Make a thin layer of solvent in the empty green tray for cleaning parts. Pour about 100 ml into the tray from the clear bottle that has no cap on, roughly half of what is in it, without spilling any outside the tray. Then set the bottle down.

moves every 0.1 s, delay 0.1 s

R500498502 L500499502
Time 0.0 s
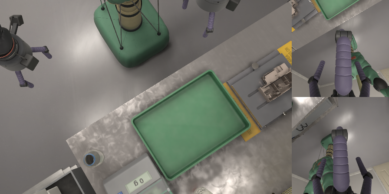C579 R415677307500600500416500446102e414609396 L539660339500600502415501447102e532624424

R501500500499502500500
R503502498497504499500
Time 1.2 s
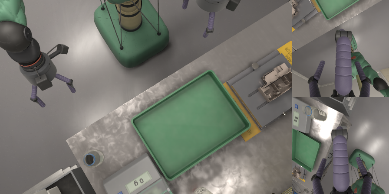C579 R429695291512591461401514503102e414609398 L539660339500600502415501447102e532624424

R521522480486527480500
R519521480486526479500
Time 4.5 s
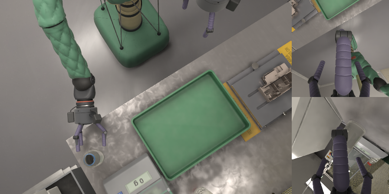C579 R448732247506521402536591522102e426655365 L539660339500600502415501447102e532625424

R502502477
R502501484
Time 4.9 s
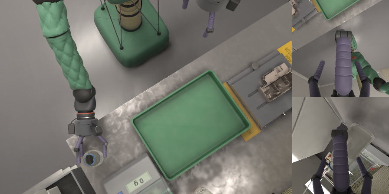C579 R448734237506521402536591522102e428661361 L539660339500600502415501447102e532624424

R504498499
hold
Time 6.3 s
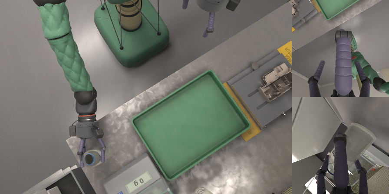C579 R449734236506522403536591522079e429662361 L539660339500600502415501447102e532624424

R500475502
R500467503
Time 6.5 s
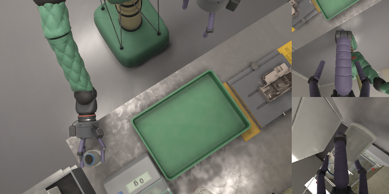C579 R449733236506521402536591522079e429661361 L539660339500600502415501447102e532625424

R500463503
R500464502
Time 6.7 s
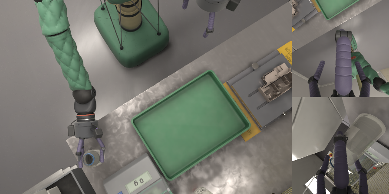C579 R449727236505521402536591522080e429657362 L539660339500600502415501447102e532624424

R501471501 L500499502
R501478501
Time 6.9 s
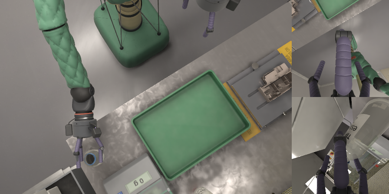C579 R449721236505521402536591522080e428653364 L539660339500600502415501447102e532625424

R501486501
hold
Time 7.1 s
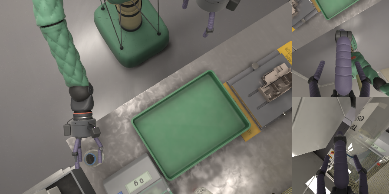C579 R449717236506521402536591522080e428651365 L539660339500600502415501447102e532625424

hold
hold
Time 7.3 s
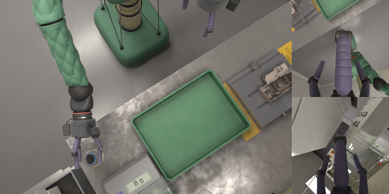C579 R449716236506522403536591522080e428650365 L539660339500600502415501447102e532625424

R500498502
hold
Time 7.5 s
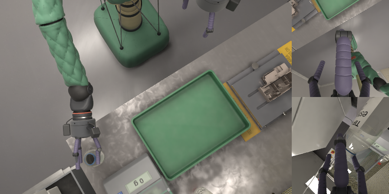C579 R449716236506521402536591522066e428650365 L539660339500600502415501447102e532625424

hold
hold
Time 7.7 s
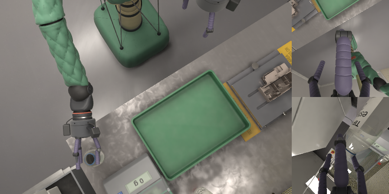C579 R449716236506521402536591522066e428650365 L539660339500600502415501447102e532625424

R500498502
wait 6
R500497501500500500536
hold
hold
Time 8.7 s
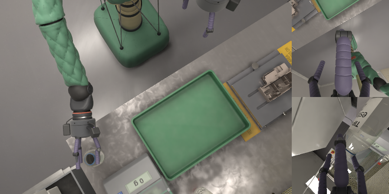C579 R449716236506521402536591522066e428650365 L539660339500600502415501447102e532625424

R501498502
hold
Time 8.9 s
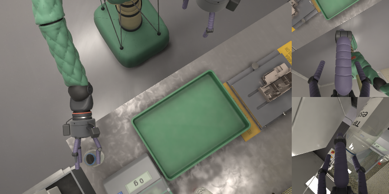C579 R449716236506522403536591522087e428650365 L539660339500600502415501447102e532625424

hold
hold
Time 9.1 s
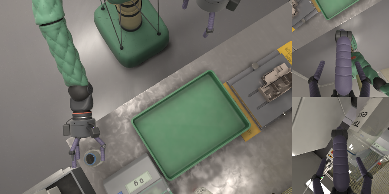C579 R449716236506522403536591522102e428650365 L539660339500600502415501447102e532625424

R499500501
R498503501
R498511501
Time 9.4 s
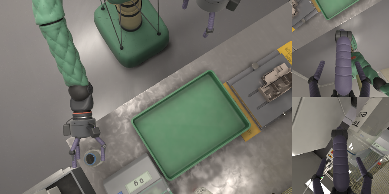C579 R449716236506522403536591522102e428650365 L539660339500600502415501447102e532625424

R499520501
R500528501
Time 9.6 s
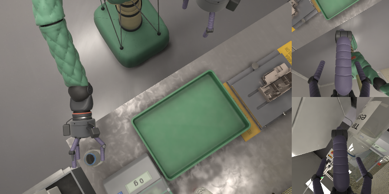C579 R449718236506521402536591522102e428651365 L539660339500600502415501447102e532625424

R500531501
R500529502499500500500
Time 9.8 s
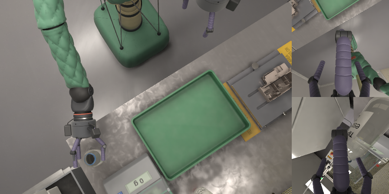C579 R449724236506522403536591522102e428656363 L539660339500600502415501447102e532625424

R500524502
R500517502
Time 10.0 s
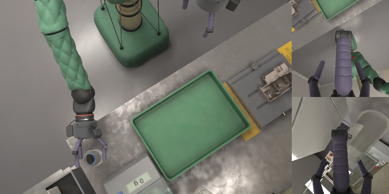C579 R449729236506521402536591522102e429658362 L539660339500600502415501447102e532625424

R500510502500500500464
R501504501
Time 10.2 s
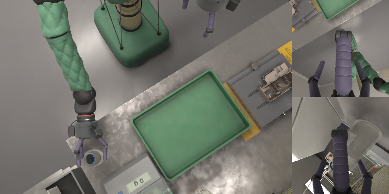C579 R449733236506521402536591522102e429661361 L539660339500600502415501447102e532625424

R503501502
hold
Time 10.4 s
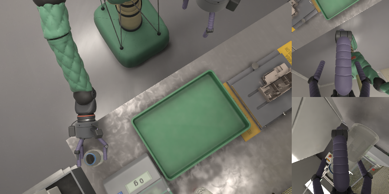C579 R449734236506521402536591522102e429662361 L539660339500600502415501447102e532625424

hold
hold
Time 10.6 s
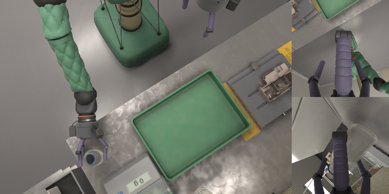C579 R449734236506521402536591522090e429663361 L539660339500600502415501447102e532625424

R500497501
hold
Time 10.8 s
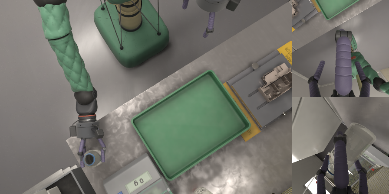C579 R449734236506521402536591522079e429663361 L539660339500600502415501447102e532625424

hold
hold
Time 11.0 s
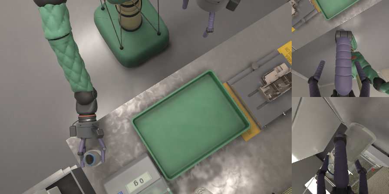C579 R449734236506521402536591522078e429663361 L539660339500600502415501447102e532625424

hold
hold
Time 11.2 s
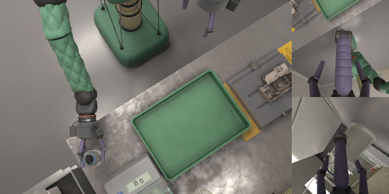C579 R449734236506521402536591522078e429663361 L539660339500600502415501447102e532625424

R500496501
hold
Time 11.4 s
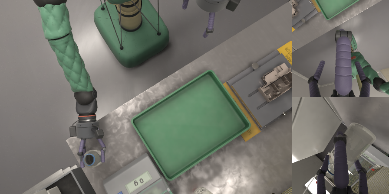C579 R449734236506521402536591522078e429663361 L539660339500600502415501447102e532625424

hold
R500492502
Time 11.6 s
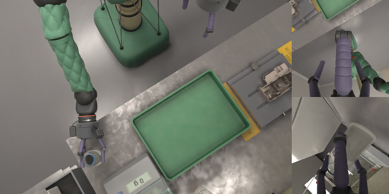C579 R449734236506521402536591522078e429663361 L539660339500600502415501447102e532625424

R500486502
R501476502
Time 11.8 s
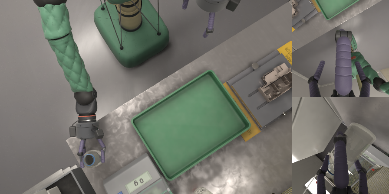C579 R449734236506521402536591522078e429662361 L539660339500600502415501447102e532625424

R502469502
R501462501
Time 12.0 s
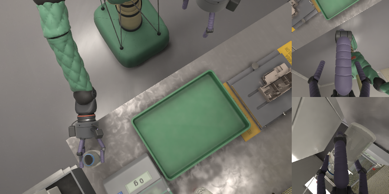C579 R449731236506521402536591522078e429660361 L539660339500600502415501447102e532625424

R500462502
R500467501
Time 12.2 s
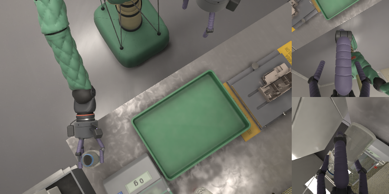C579 R450725236506521402536591522078e429656363 L539660339500600502415501447102e532625424

R501476502
R501486502
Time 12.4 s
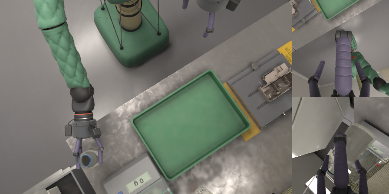C579 R449719236506521402536591522078e428652364 L539660339500600502415501447102e532625424

hold
hold
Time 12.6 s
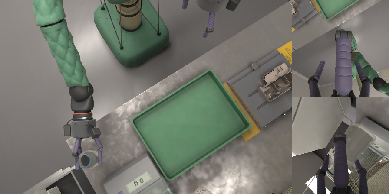C579 R450717236506521402536591522078e428650365 L539660339500600502415501447102e532625424

hold
R503496502
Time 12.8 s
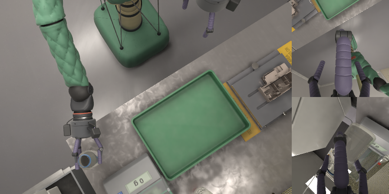C579 R450717236506521402536591522078e428650365 L539660339500600502415501447102e532625424

R508495504
R519494506
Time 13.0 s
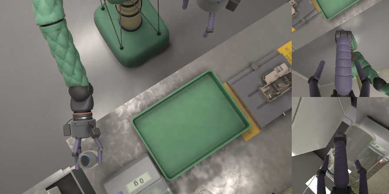C579 R450717236506521402536591522078e428650365 L539660339500600502415501447102e532625424

R529493509500499500500
R542492512500497500500
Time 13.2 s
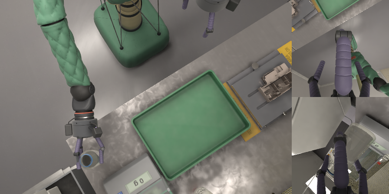C579 R452716237506521402536591522078e429650365 L539660339500600502415501447102e532625424

R551492515500495500500
R561492518499491501500
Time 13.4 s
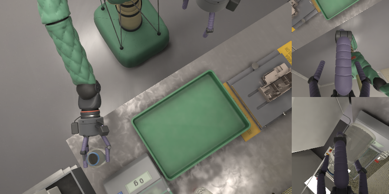C579 R458715238507521403536591522078e432649366 L539660339500600502415501447102e532625424

R566493519499489502500
R570495519498486506500
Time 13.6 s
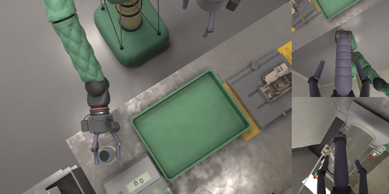C579 R471714242512521403534591524078e437647367 L539660339500600502415501447102e532625424

R571498518498485509500
R570501518496483516500
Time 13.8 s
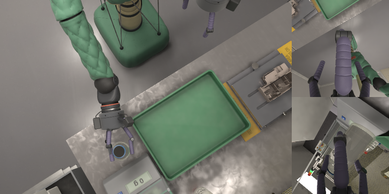C579 R480713244517521404531592525078e439647367 L539660339500600502415501447102e532625424

R566500518494483520500
R558499516492484525500
